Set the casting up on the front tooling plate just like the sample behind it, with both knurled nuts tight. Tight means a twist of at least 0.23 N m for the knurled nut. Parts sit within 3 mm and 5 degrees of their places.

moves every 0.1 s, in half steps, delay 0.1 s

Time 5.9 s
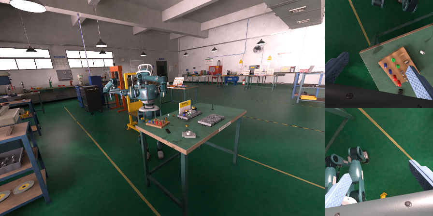C516 R358580652500600500401500488110e311557702 L437572625499600500599501512110e502534657

B520511500
B530516500
B531517499
B520511499
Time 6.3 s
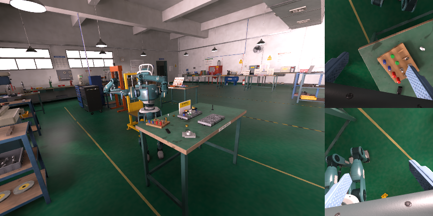C516 R362580645500600499401500488110e316557696 L441572619500600500599501512110e507534651

hold
hold
hold
hold
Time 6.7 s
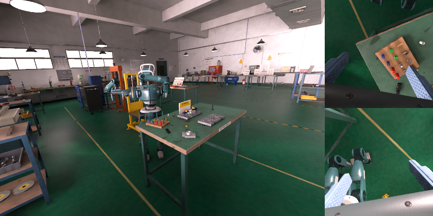C516 R366580641500600500401500488110e320557691 L444572614499600500599501512110e510534646

hold
hold
hold
R479500494e497514500 L504506498500486500460
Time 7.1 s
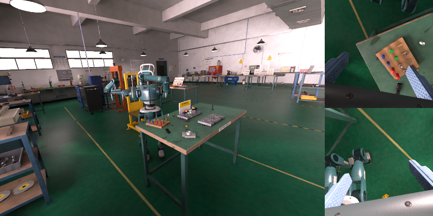C516 R365580641500600500401500488110e319557692 L444572614499600500599501512110e510534646

R458500489e497516508 L507514498498472499460
R448500486e496508522 L509522494496454499460
R450500490e500494527 L512526494494440498460
R469498494e500492520 L515528494494434498460
